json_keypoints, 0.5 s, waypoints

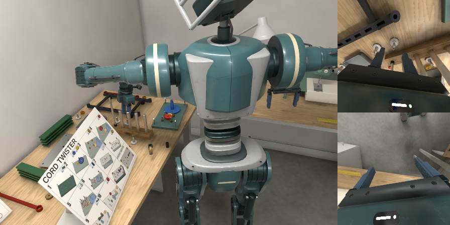R 273 -332 149, 0 0 -100, 0 100 0, 110. L 414 424 73, -9 15 -98, -86 -51 0, 48. Base. Camera -817 171 869, 84 2 -55, -3 -100 -7
{"right": {"points": [273.1, -332.1, 269.2, 273.2, -397.0, 149.1, 273.3, -267.0, 149.2]}, "left": {"points": [424.6, 405.3, 190.8, 384.6, 406.3, 72.7, 443.0, 440.8, 72.7]}, "base": [0.0, 0.0, 0.000]}

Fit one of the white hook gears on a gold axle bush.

{"right": {"points": [273.1, -332.2, 269.4, 273.2, -397.1, 149.4, 273.2, -267.1, 149.5]}, "left": {"points": [424.2, 404.8, 183.8, 384.3, 406.0, 65.7, 442.9, 440.3, 65.8]}, "base": [0.2, -0.1, 0.000]}
